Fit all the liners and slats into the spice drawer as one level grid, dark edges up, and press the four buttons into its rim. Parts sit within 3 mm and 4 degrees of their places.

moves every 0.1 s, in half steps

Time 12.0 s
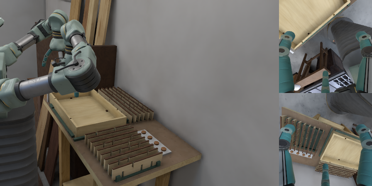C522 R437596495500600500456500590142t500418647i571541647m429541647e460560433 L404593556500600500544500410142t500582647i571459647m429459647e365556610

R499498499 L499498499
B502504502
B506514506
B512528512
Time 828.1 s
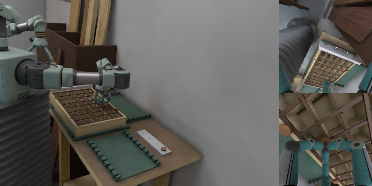C522 R459655589500600500410500543012t500486632i512507633m488507633e486592524 L346612643500600500499500600142t500609627i595445629m405445629e279576641

R497502497
R496502499
R496502499
R497502500
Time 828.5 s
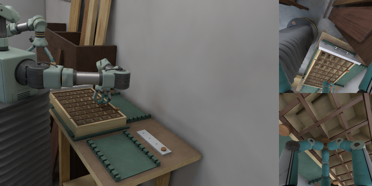C522 R458656589500600500410500543012t500486632i512507633m488507633e486592524 L346612643500600500499500600142t500609627i595445629m405445629e279576641

R497502500
R499502499
R499502499
R499502499
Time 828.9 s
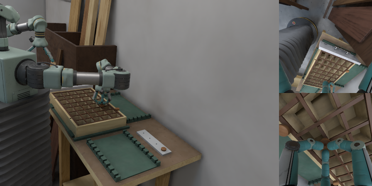C522 R458657589500600500410500543012t500486632i512507633m488507633e486592525 L346612643500600500499500600142t500609627i595445629m405445629e279576641

R500502497
R500502497
R500504497
R499504499
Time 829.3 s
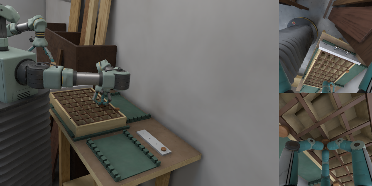C522 R458658589500600500410500543012t500486632i512507633m488507633e486593524 L346612643500600500499500600142t500609627i595445629m405445629e279576641

hold
R497502497
hold
R497500497
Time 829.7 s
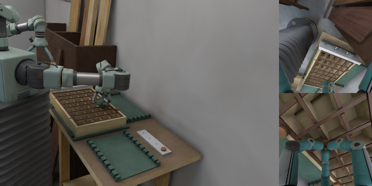C522 R458658589500600500410500543012t500486632i512507633m488507633e486593524 L346612643500600500499500600142t500609627i595445629m405445629e279576641

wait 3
R499498499
R499500499
hold
R499500499
hold
R497500500
hold
R499498499i501501500
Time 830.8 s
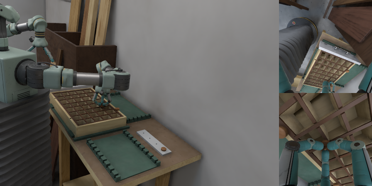C522 R458659589500600500410500543011t500486632i512506632m488507632e486594525 L346612643500600500499500600142t500609627i595445629m405445629e279576641

hold
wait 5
R497498500t500505500i496498500m504498500
hold
Ri496498500m504498500
